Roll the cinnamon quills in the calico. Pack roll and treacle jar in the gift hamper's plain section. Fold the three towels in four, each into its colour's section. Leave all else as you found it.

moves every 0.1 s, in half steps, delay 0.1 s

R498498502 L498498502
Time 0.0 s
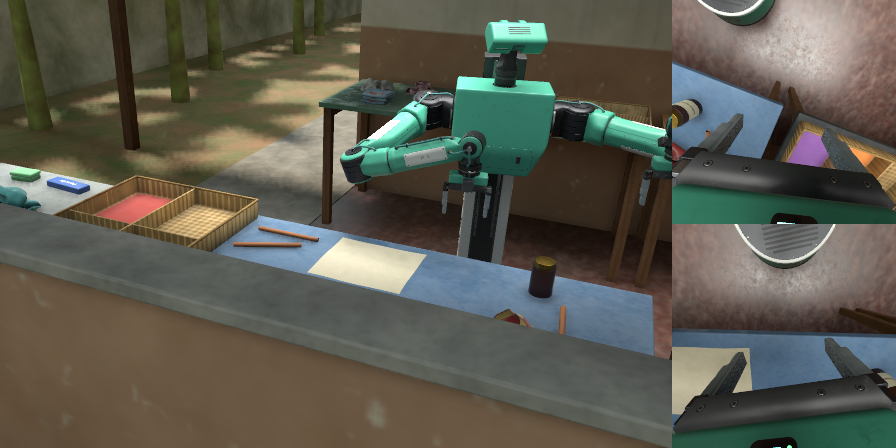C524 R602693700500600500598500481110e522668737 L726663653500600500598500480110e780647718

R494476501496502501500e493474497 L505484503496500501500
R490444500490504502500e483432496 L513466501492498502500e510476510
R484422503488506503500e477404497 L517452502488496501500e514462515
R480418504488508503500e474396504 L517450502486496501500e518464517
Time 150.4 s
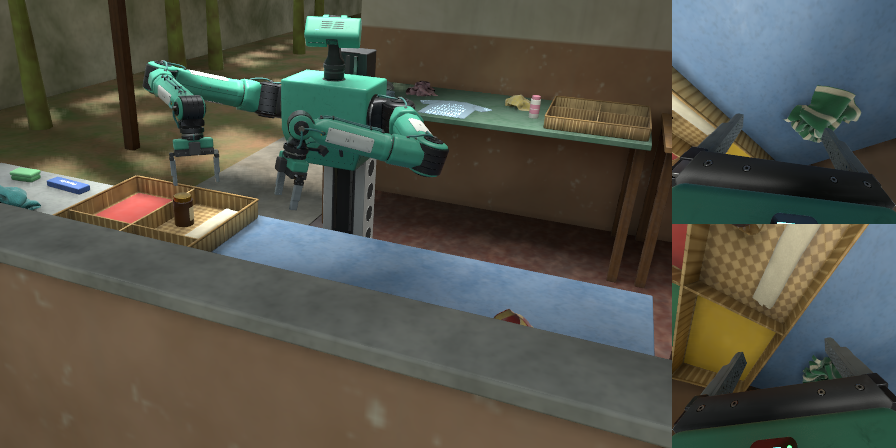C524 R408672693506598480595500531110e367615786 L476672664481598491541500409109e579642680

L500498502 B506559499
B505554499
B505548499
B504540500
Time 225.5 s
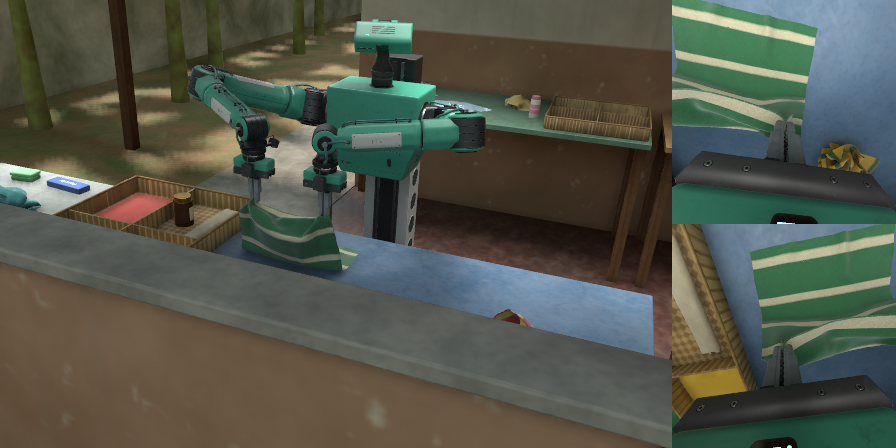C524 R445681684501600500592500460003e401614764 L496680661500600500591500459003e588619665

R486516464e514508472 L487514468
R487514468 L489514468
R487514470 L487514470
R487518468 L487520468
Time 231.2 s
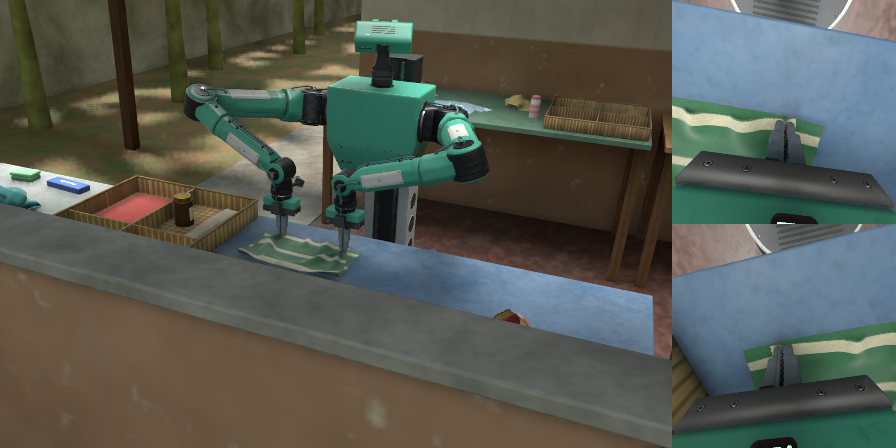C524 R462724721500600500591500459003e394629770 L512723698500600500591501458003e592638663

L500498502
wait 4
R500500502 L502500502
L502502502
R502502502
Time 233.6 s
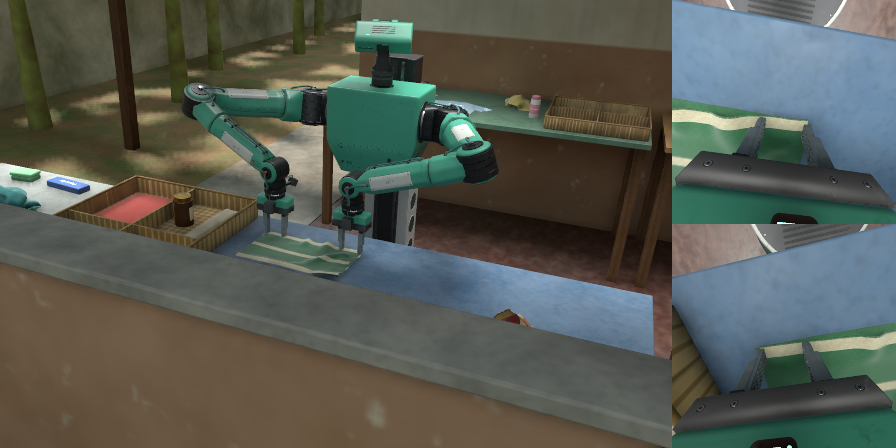C524 R457724723500600500591500459050e391630776 L517724695499600501591501458050e599638662

hold
hold
R502486500 L502488502
R502472500498500500500 L502474502
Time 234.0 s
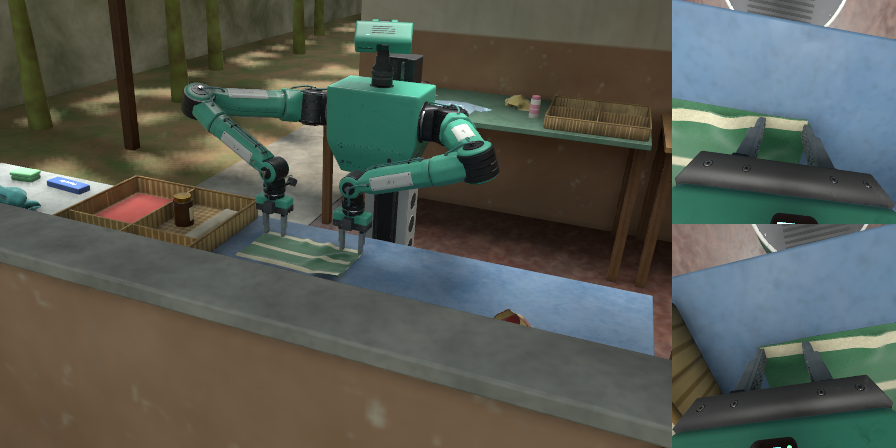C524 R457723723500600500591500459050e391629776 L517723695500600501591501458050e599638662

R502464500 L500468500498498500500
R504464499 L500466500498500500500
R507454494 L500454490500508500500
R510442490500498500500 L499442476500518500500
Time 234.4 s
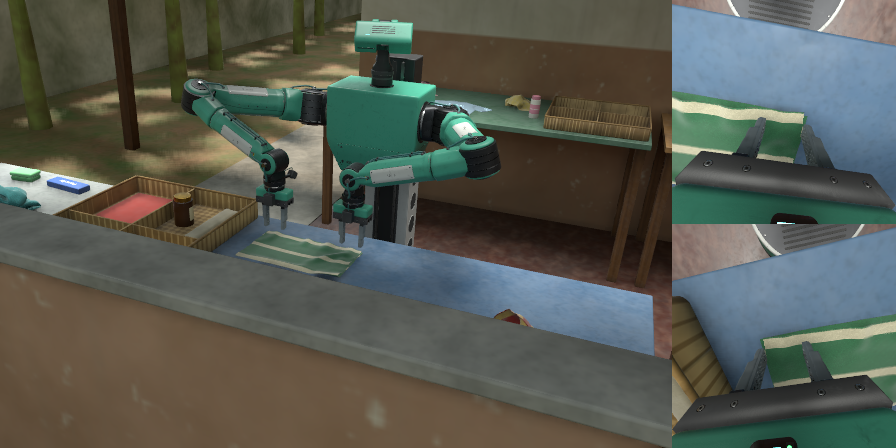C524 R457715723500600499591500459050e391626778 L517715694500600500590500456050e601633663

R512436489e508466498 L500436469500522500500
R510434492e510464498 L500436471500522500500
R510436492e508468500 L498436472500520500500
R510438492 L496438472500522500500
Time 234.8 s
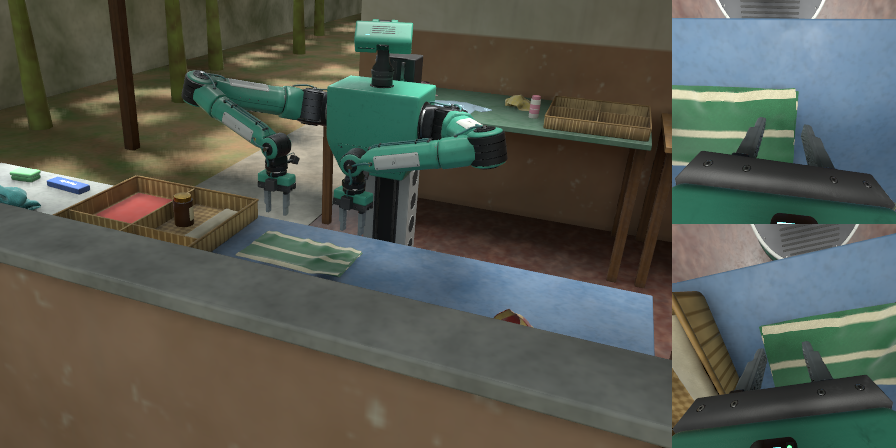C524 R459701720500600499592499460050e392618779 L517701688499600500581501442050e605626664

R510436492500498500500 L496438472500522500500e508470507
R510440492 L498442472500520500500
R509462494 L500462482500512500500
hold
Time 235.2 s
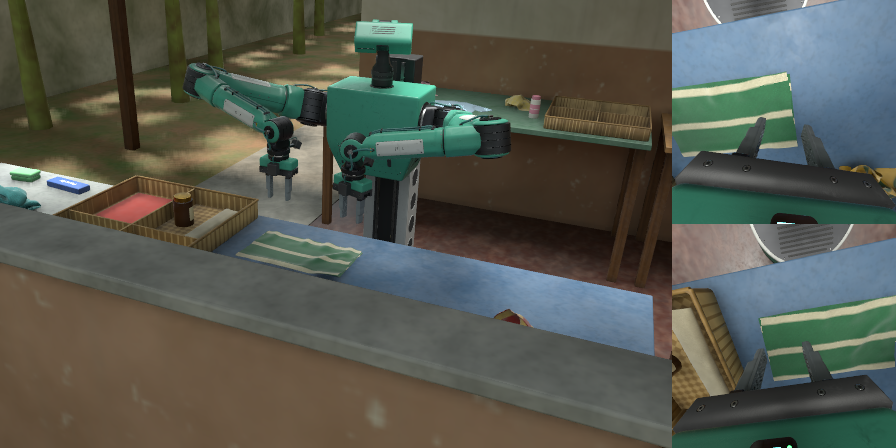C524 R461690718500600499592499460050e394613779 L516690682499600500573501431050e607621665

hold
R500498502
hold
hold
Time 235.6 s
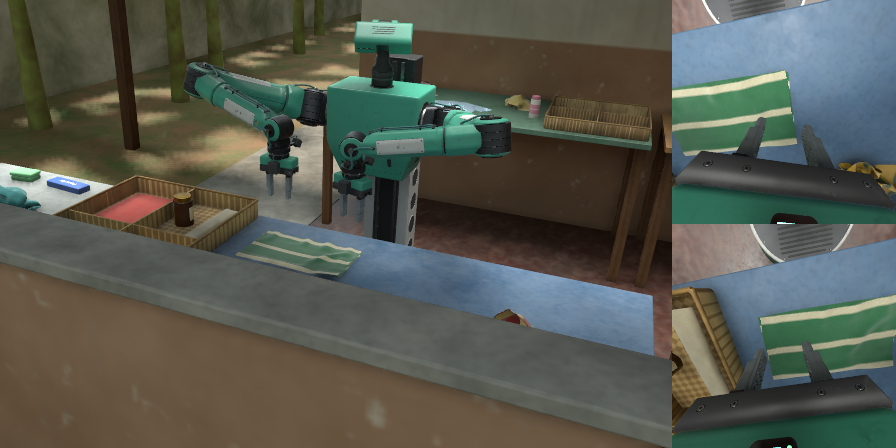C524 R461689718500600499592499460050e394613779 L516690682499600500573501431050e607621665

R512504497 L499502494500516500500
R521508493 L495504487500530500500
R523508493 L494504483500534500500
R523506493 L494504483498536500500
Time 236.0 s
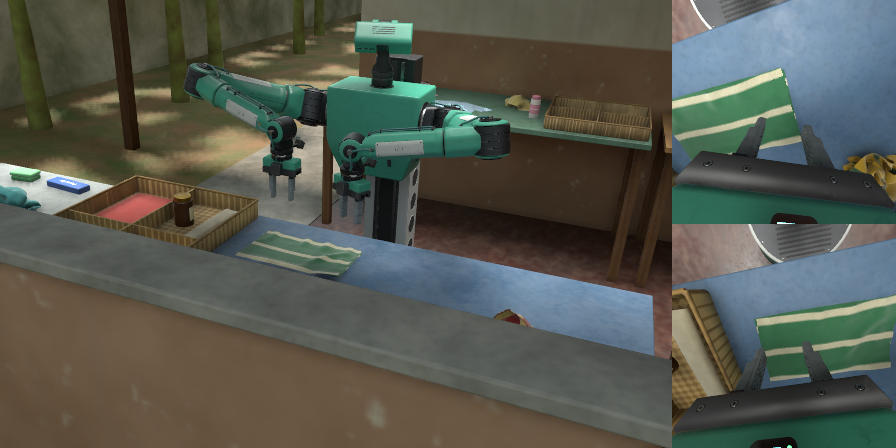C524 R464691717500600499592499460050e395613775 L515691679500600501559501420050e606623665

R523508495 L495504485498536500500
R523508495 L495504485500534500500e494504499
R523508493e516496472 L495504485500534500500
R523508493 L495502485498536500500
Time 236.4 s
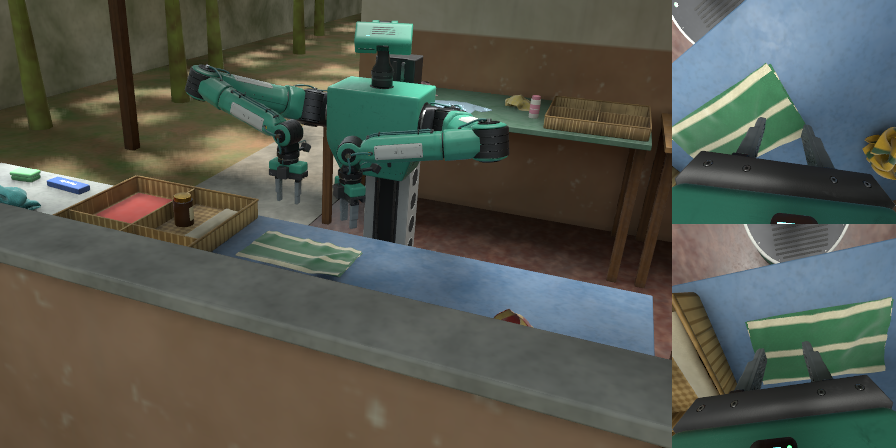C524 R469693715500600500592500460050e398613770 L514692675500600500535500406050e605624664

R525508495500500500500 L497504484498536500500
R526508496 L497506484500534500500
R525506495 L495504485500534500500
R523506495 L495504485500534500500
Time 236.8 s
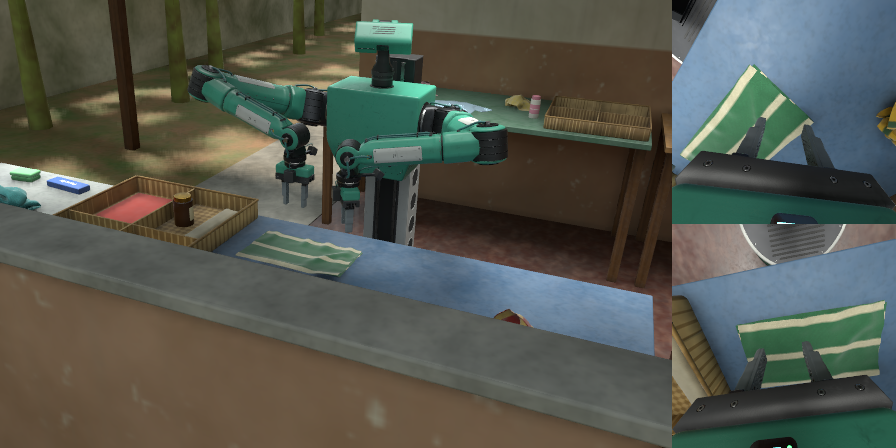C524 R474695714500600500592500460050e401613764 L512694671500600500509500400050e604626664

R523506495 L495504487500536500500
R523506493 L495504487500536500500
R523506493 L495504485498534500500
R523506495 L494504483498534500500
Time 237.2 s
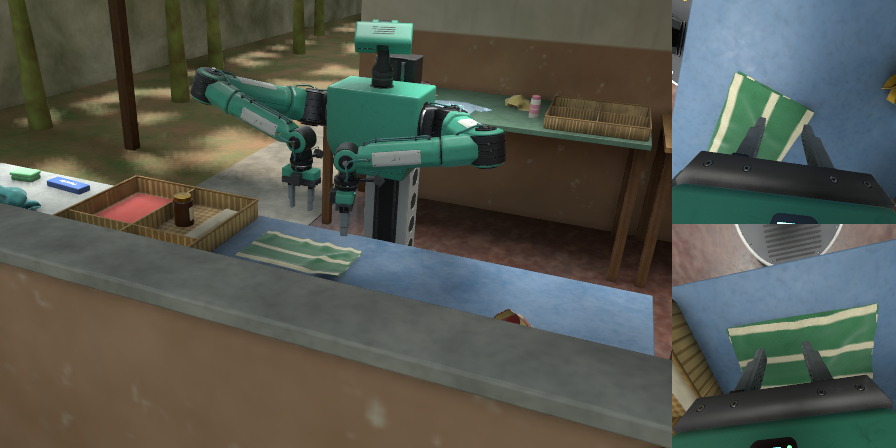C524 R479697712500600500592500460050e404613759 L511695668500600500482500402050e603628663

R523508495 L495504485500536500500e494504499
R523508495e519500475 L495504485500536500500e492502500
R523508495 L495504485500534500500
R523506495 L495504485500534500500
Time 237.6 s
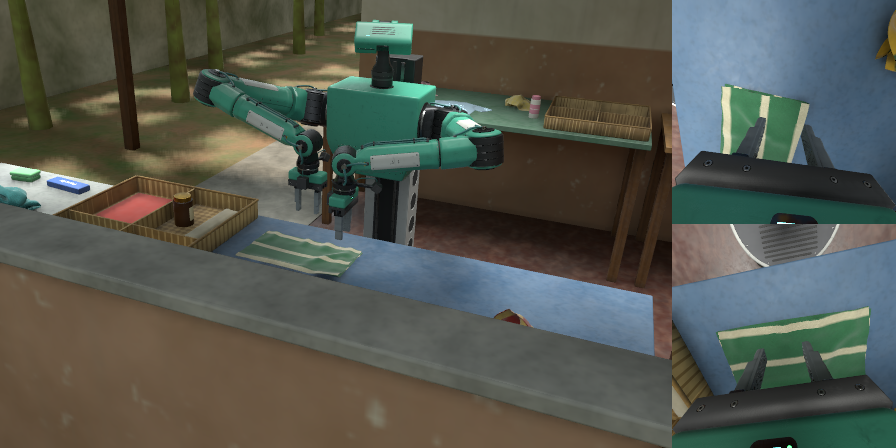C524 R484698710500600500592500460050e408613754 L510696664500600501456501410050e602629663

R525508495 L495504485498534500500
R525508493500500500500 L495504485498536500500
R527510492 L494508491500536500500
R530512489 L491514496500536500500
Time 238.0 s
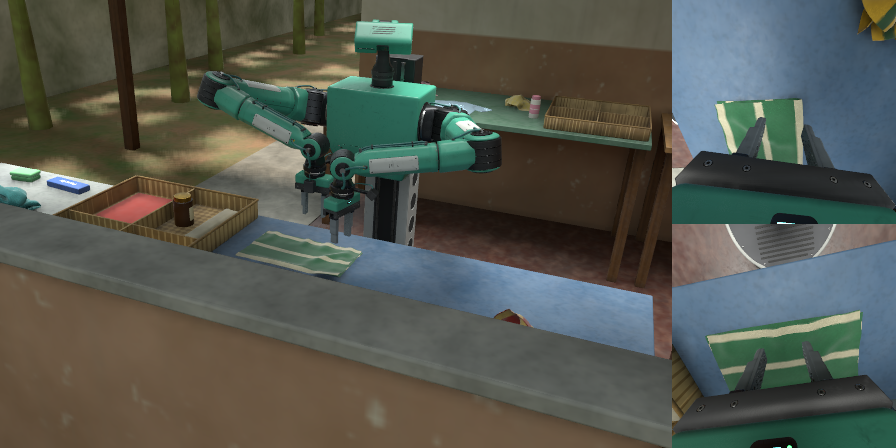C524 R490701708500600500592500460050e412615748 L508698661500600500434500425050e600631663

R530514487500500502500 L492516500500538502500e487510499
R530516485 L494516499500538502500
R530514485 L496514499498538500500
R530512487 L494516499498538500500
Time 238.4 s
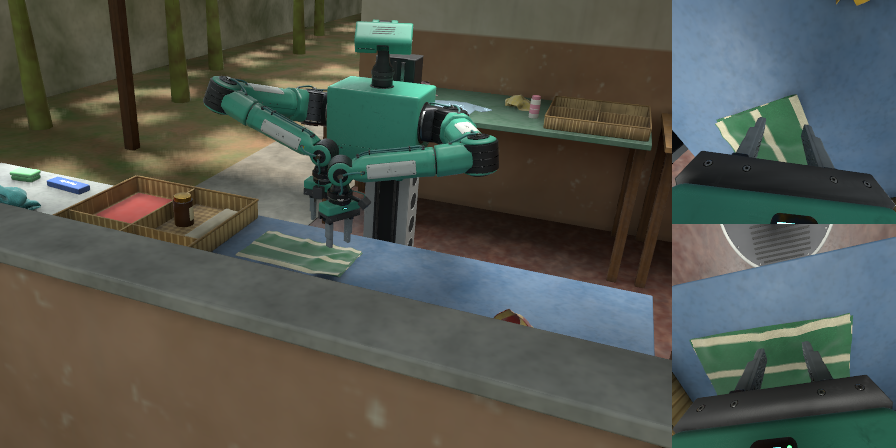C524 R496704705499600500592501460050e418617742 L507702660500600500415500447050e599633663

R530512487500500500500 L492516500500536500500
R530512485e531506473 L492516500500536500500
R530512485500500502500 L494516499500538500500
R530512487 L494516499500538500500
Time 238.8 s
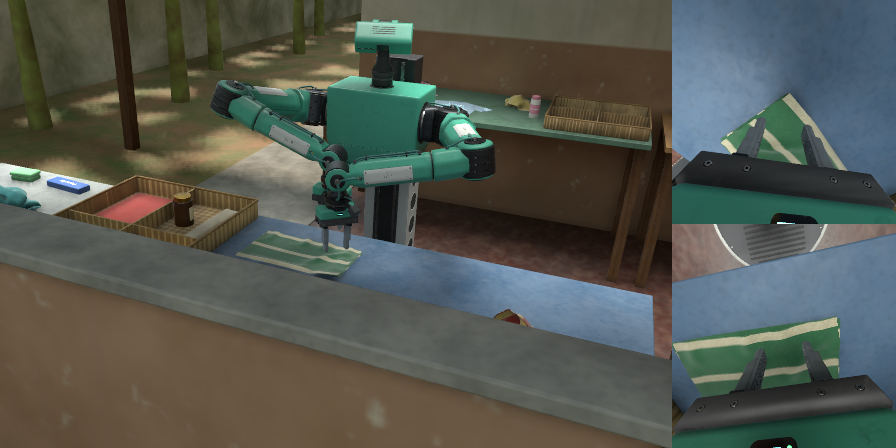C524 R503707701498600501592502460050e425618736 L505706660500600500404500474050e597636662

R530514487 L492516500500538500500e485508499
R530514485 L492514500498538500500
R530514485 L492516500498538500500
R528514486500500502500 L494518499500536500500
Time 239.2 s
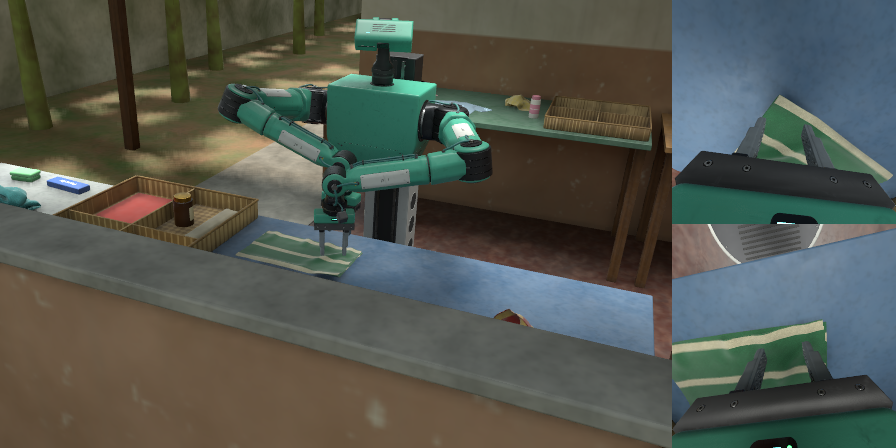C524 R509711698498600501592502460050e431620730 L503710659500600500400500503050e595638662

R530512485 L493514497500536500500
R530514487 L492514500500538500500
R530514487 L492516502500538500500
R528512488 L494516501500536500500
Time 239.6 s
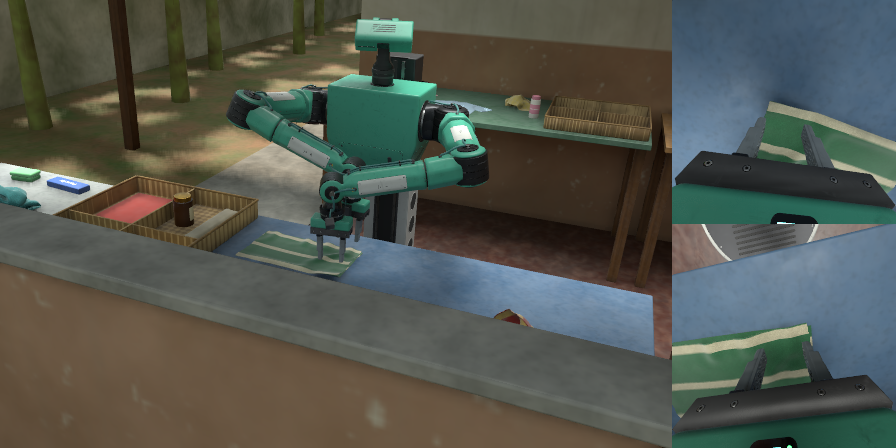C524 R516714694497600502592503460050e438623726 L501713658500600500405500531050e592641662

R517506492 L496508501500522500500
hold
hold
hold
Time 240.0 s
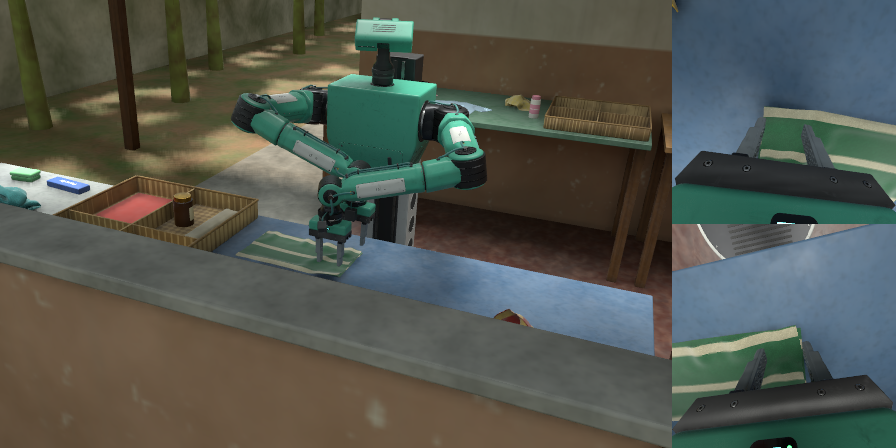C524 R518715693497600502592503460050e440625724 L501715658500600501408500540050e592642662

L500498502
hold
R498498502
hold
R498498502
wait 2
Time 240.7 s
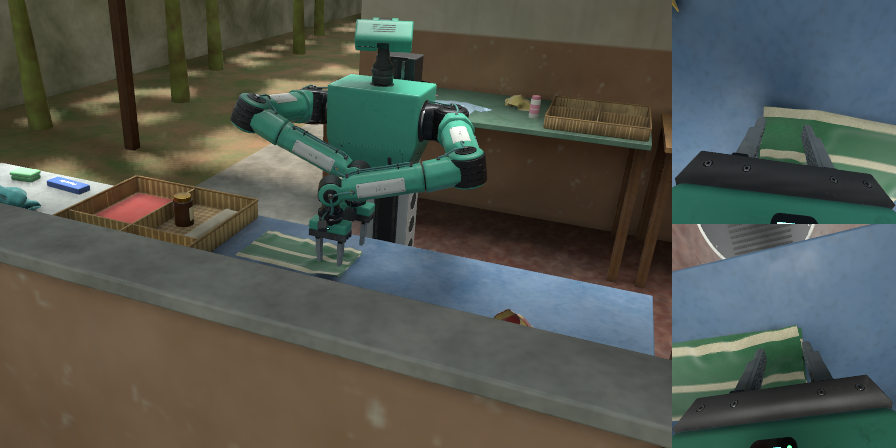C524 R518715693497600502592503460050e440625725 L501715658500600501408500540050e592642662

R498508502 L500508502
R499520504 L500520502
R501522504 L501524504498500502500
R503520503 L501522504
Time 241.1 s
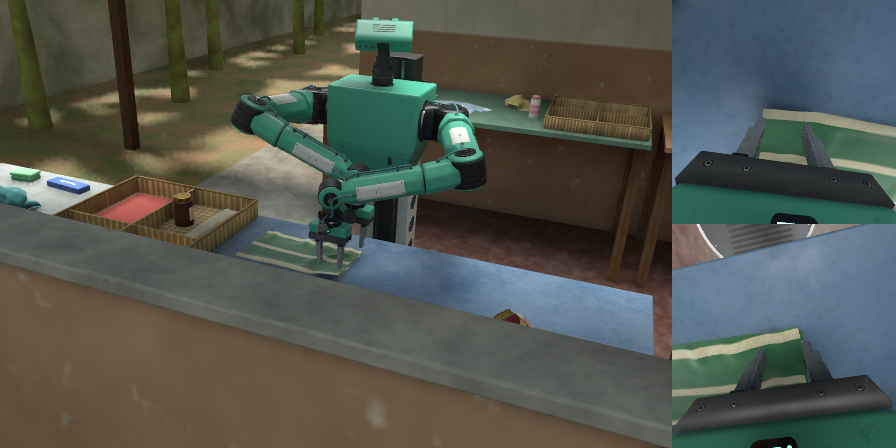C524 R518718693497600502592503460050e440627724 L501718658500600500408500540050e592644663

R503520505 L501522504
R501520506 L500520502
R498512502500500502500 L500512502
R498504502 L500502502
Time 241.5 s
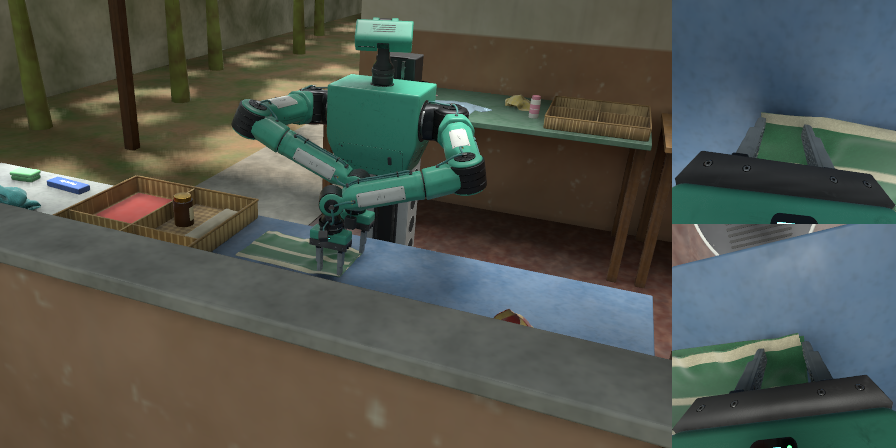C524 R518723694497600502592504460050e441629723 L501723659499600500408499540050e592646663

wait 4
L498498502
hold
L498498502
hold
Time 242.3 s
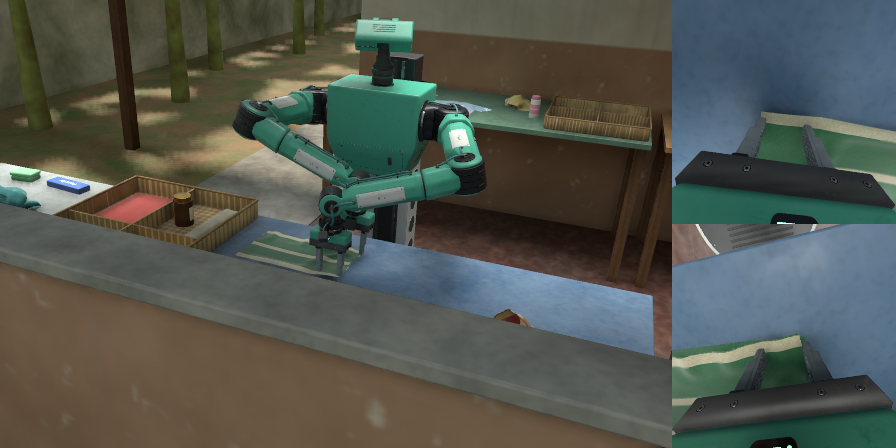C524 R518723694496600502592504460050e441629723 L501723659499600500408499540050e592646663

hold
R500500502 L500500502
R502502502 L500504502
R502502502498500500500 L500504500500498498500
R502502502 L500504502
R500500502
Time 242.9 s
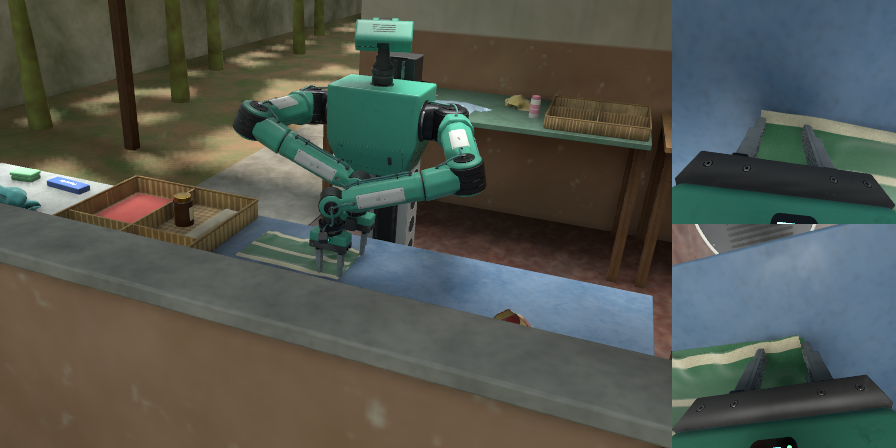C524 R518723694496600501592504460050e442630723 L501724658500600500408500539050e591647663

hold
hold
L498500502
R498502502 L498502502
R498504502 L500504502
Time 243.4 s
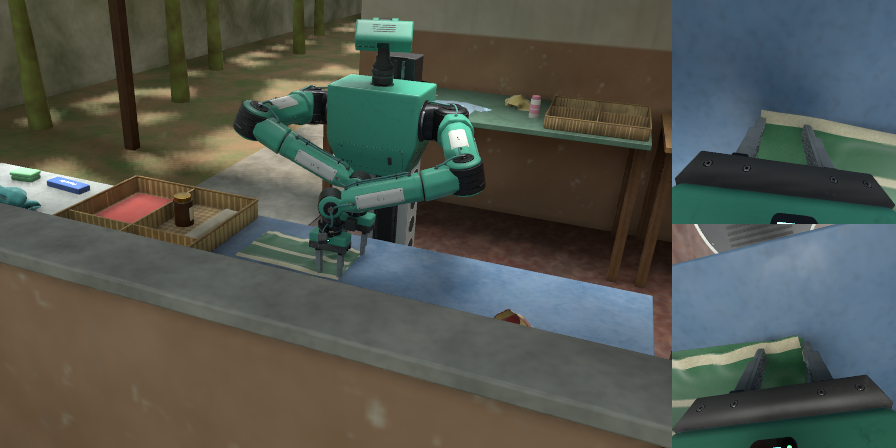C524 R518724694496600501592504460050e442630723 L501724658500600500408500539051e591647663

R500506502 L500504502500500500497
R500506502 L500506502500500500490
R498506502 L498506502500500500505
L498506502500500500509
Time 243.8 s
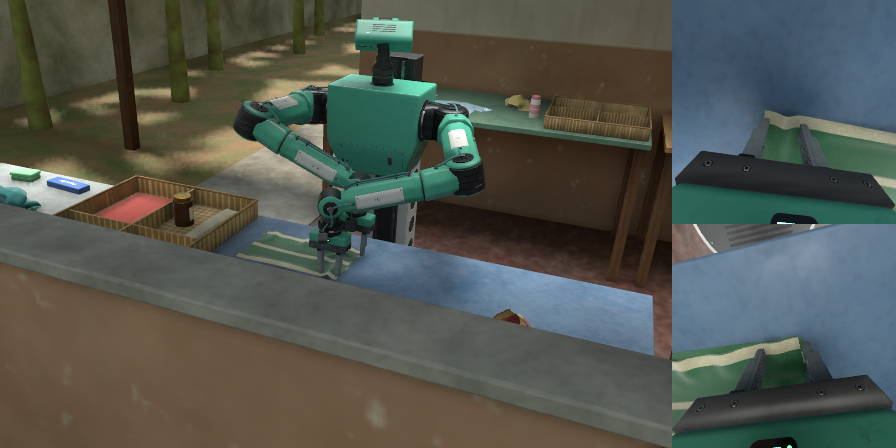C524 R518724694496600501592504460050e442630723 L501724658501600499408501539042e591647663

hold
R498506502500498500494 L500506500500500502494
R497506503
R495504503500500502494 L497506503500500500495
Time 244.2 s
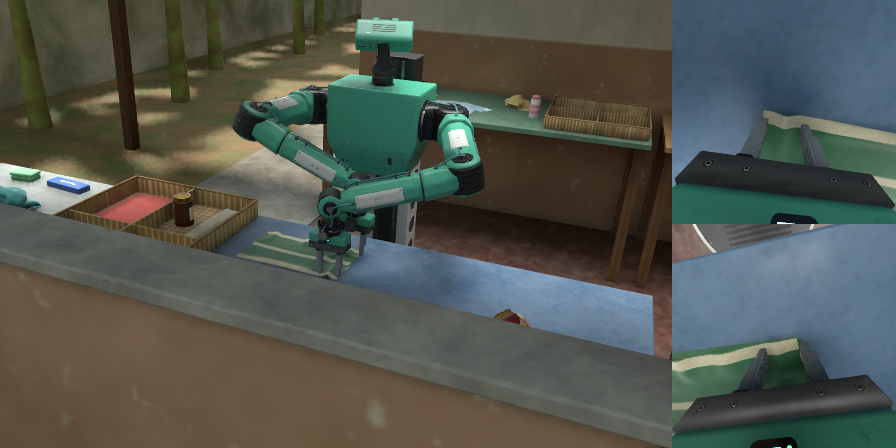C524 R518724694497600500592503461044e441631723 L501724659500600500408500539044e591647663

R495506505 L495506503
R495506505500500502495 L495506503500500500495
R493506506 L495506503
R493504504502500502495 L495506505500500502494
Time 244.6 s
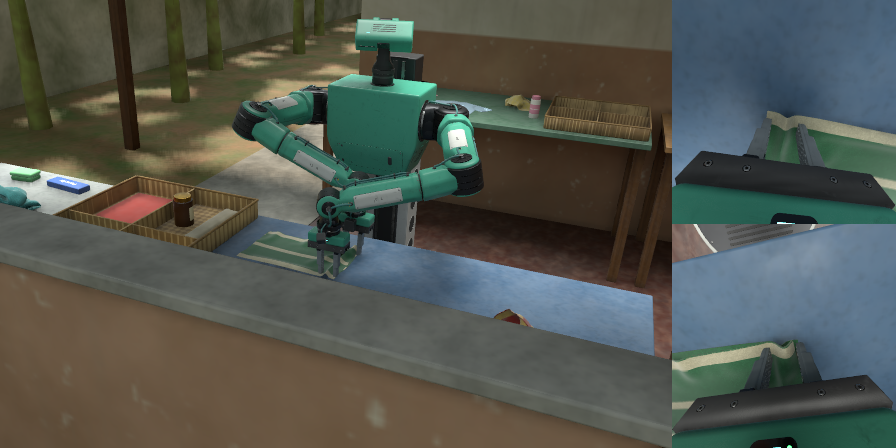C524 R518724694497600500592503461034e441630723 L500724659501600499408501539035e590647663

R491506504 L493506506
R493506506500500500495 L495506503500500502495
R493504506 L495506503
R493504506500500500495 L495506503500500500495
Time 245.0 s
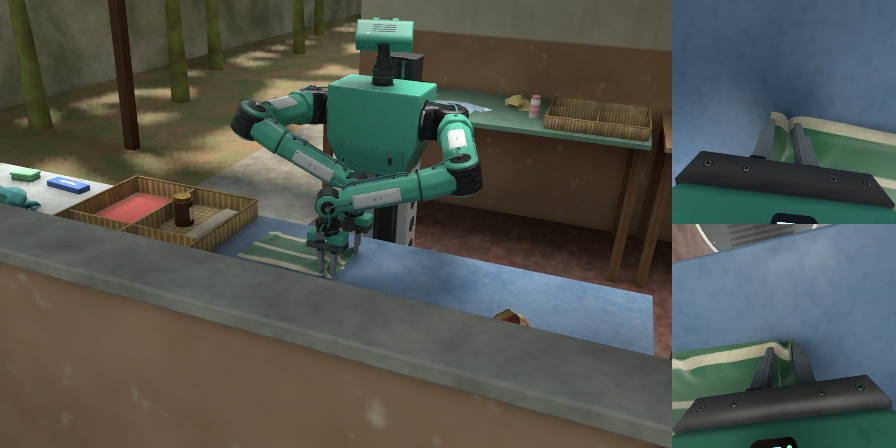C524 R516724695497600501592503461024e440630724 L499724659500600499408500539024e589648663

R493506504 L493506506
R493506504500500500495 L493506506500500500494
R493506504 L493506504
R495506503500500502496 L495506503500500502495
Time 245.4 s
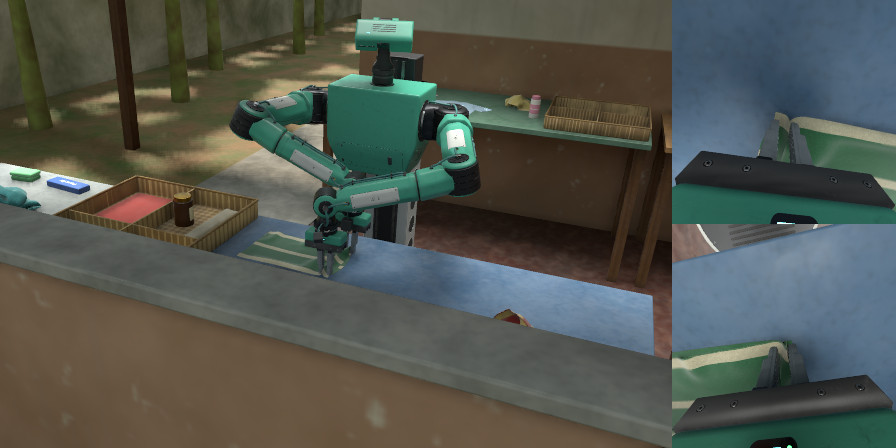C524 R515724695497600501592503461014e439630724 L498724660501600499408501539014e588648663

R493504506 L495506503
R495506505500500500497 L495506505500500500497
R493506504 L493506506
R493506504500500500497 L495506503500502502497
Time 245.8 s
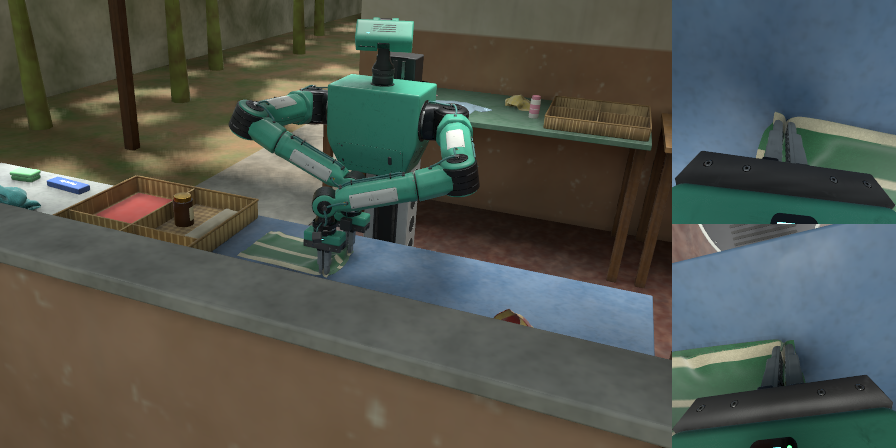C524 R514724696496600501592504461005e438630725 L497724660501600499408501539005e587648663

L495506503
R495506505 L495506503500500500500
hold
hold
